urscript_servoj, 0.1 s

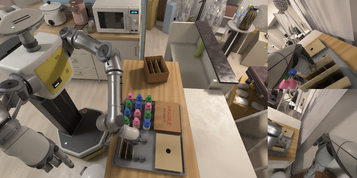R joints 83 106 -47 111 -85 87 -140, 475 -408 430, 0 0 -100, 98 -20 0, 71, tips 9 -10 133, 17 108 136, 6 47 81, -11 43 72. L joints 107 2 -103 59 -108 67 -80, 659 -201 95, 11 1 -99, -98 -18 -11, 0, tips 17 -44 135, 17 -59 136, 7 -47 74, -11 -44 66. Torso joints 735. Base. Camera 737 -447 900, -19 59 -78, 95 30 0
servoj([1.4442, 1.8570, -0.8259, 1.9292, -1.4763, 1.5103, -2.4358]) # right
rq_move(79) # right
set_thumb([0.009, -0.010, 0.133]) # right
set_index([0.017, 0.108, 0.136]) # right
set_middle([0.006, 0.047, 0.081]) # right
set_ring([-0.011, 0.043, 0.072]) # right
servoj([1.8645, 0.0332, -1.7978, 1.0334, -1.8928, 1.1709, -1.4032]) # left
rq_move(255) # left
set_thumb([0.017, -0.044, 0.135]) # left
set_index([0.017, -0.059, 0.136]) # left
set_middle([0.007, -0.047, 0.074]) # left
set_ring([-0.011, -0.044, 0.066]) # left
set_torso([0.735])
set_base([0.000, 0.000, 0.0000])

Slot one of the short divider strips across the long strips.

servoj([1.4445, 1.8577, -0.8257, 1.9302, -1.4760, 1.5104, -2.4354]) # right
rq_move(78) # right
set_index([0.017, 0.112, 0.134]) # right
servoj([1.9119, 0.0680, -1.7682, 1.0579, -1.8571, 1.1979, -1.4351]) # left
set_thumb([0.018, -0.050, 0.133]) # left
set_index([0.018, -0.054, 0.134]) # left
set_base([0.000, 0.000, 0.0002])
